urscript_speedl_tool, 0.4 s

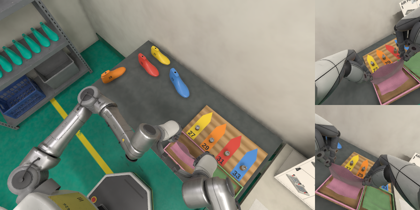R 120 774 73, -12 98 13, 73 0 68, 0, tips 17 43 136, 19 56 136, 7 49 68, -11 47 60. L 28 774 170, 12 99 -12, -73 0 -68, 0, tips 17 -43 135, 18 -56 136, 7 -48 68, -11 -47 60. Base. Camera 978, -7 91 40, 100 7 0

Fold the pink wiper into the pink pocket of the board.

speedl(in_tool([0.001, -0.011, -0.002, 0.00, 0.00, 0.00]), a=5) # right
rq_move(255) # right
set_thumb([0.000, 0.000, 0.000]) # right
set_index([0.000, 0.000, 0.000]) # right
set_middle([0.000, 0.000, 0.000]) # right
set_ring([0.000, 0.000, 0.000]) # right
speedl(in_tool([0.000, 0.010, -0.001, -0.02, 0.00, 0.01]), a=5) # left
rq_move(255) # left
set_thumb([0.000, 0.000, 0.000]) # left
set_index([0.000, 0.000, 0.000]) # left
set_middle([0.000, 0.000, 0.000]) # left
set_ring([0.000, 0.000, 0.000]) # left
set_base([0.000, 0.000, 0.000])
